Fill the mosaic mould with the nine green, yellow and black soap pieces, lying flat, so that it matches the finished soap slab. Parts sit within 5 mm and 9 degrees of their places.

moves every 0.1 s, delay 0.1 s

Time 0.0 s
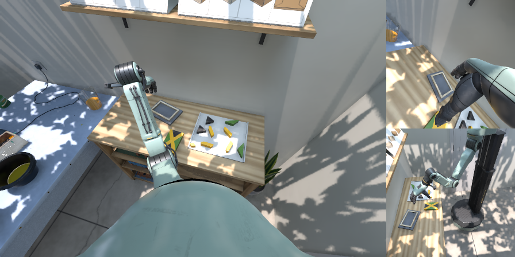C553 R443636395500600499499501600115t519487648i527625649m505626650r484626645e473641311 E500554

hold
E508500
E528498
E557496
E589494
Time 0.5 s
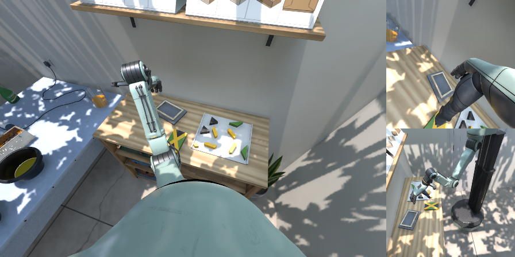C553 R460636400499600499510501600115t519487648i527625649m505626650r484626645e480641313 E505553

E617493
E638491
E650490
E653490
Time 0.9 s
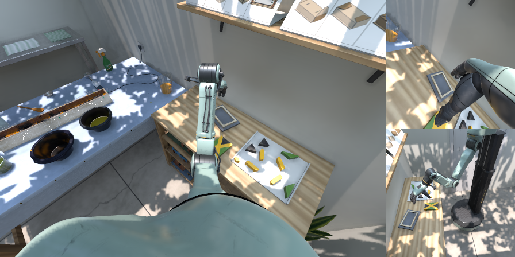C551 R554637396499600499561501579115t519487648i527625649m505626650r484626645e526641312 E538551

E647491
E631492
E606493
E575495
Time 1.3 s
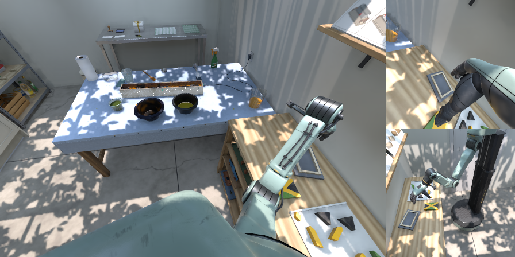C549 R636638338499600500595501531115t519487648i527625649m505626650r484626645e566642285 E572549

hold
hold
hold
hold
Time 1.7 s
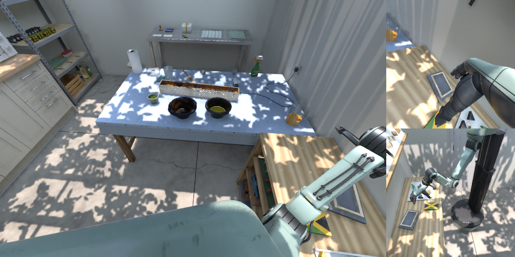C548 R650638318499600500599501517115t519487648i527625649m505626650r484626645e572642275 E580549

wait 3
E498501
E482502
E455504
E423507
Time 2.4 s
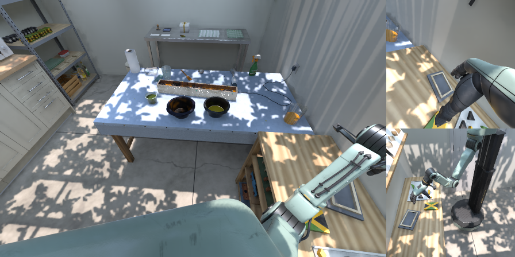C549 R644638328499600500597501524115t519487648i527625649m505626650r484626645e569642280 E576549

E393510
E369512
E352514
E346514
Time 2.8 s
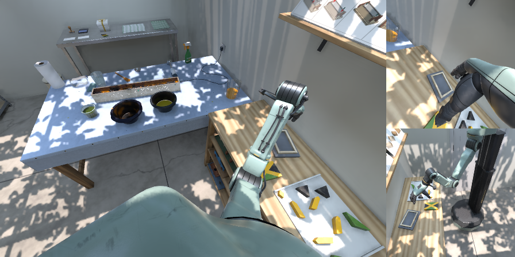C551 R578637387499600499572501569115t519487648i527625649m505626650r484626645e537641308 E546552

E349514
E362513
E385511
E414508
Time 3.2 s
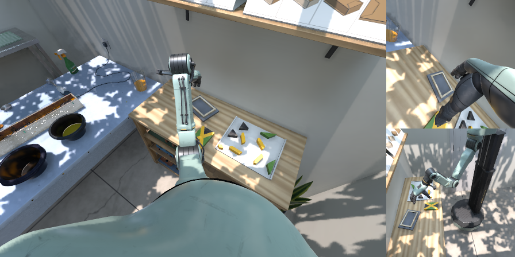C555 R474636403499600499518501598115t519487648i527625649m505626650r484626645e487640315 E510555

E448504
hold
hold
hold
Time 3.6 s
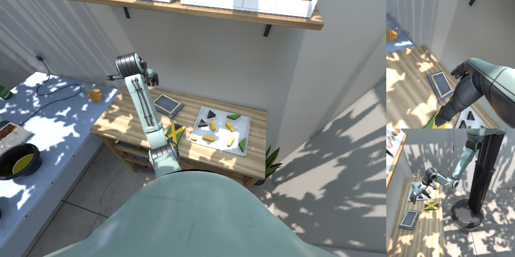C555 R445636396500600499500501600115t519487648i527625649m505626650r484626645e473640312 E500556

hold
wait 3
B494500500
B482500500
B469500500
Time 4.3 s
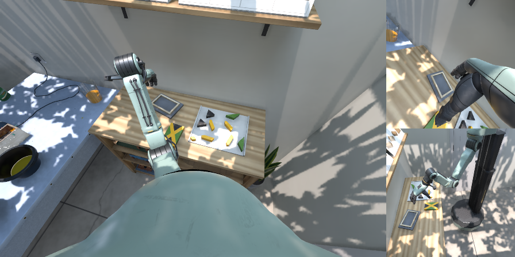C556 R444636395500600498500502600115t519487648i527625649m505626650r484626645e473640309 E500556

B458500500
B451500500
B449500500
B451500500
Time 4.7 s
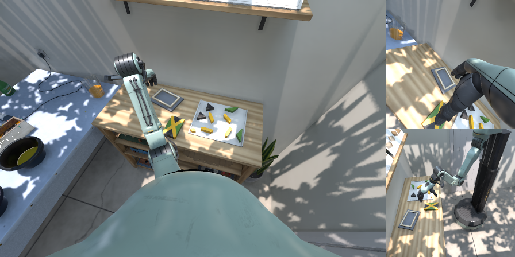C555 R444636396500600499500501600115t519487648i527625649m505626650r484626645e473640309 E500556

B456500500
B465500500
B477500500
B490500500
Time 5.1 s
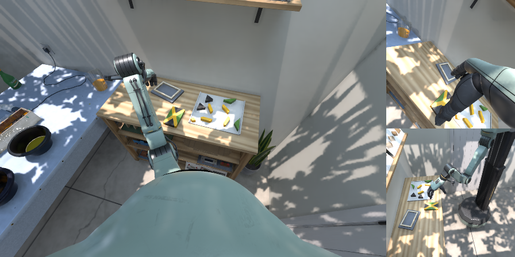C555 R444635396500600499500501600115t519487648i527625649m505626650r484626645e473640312 E500556

B498500503
B501500508
B501500514
B500500520
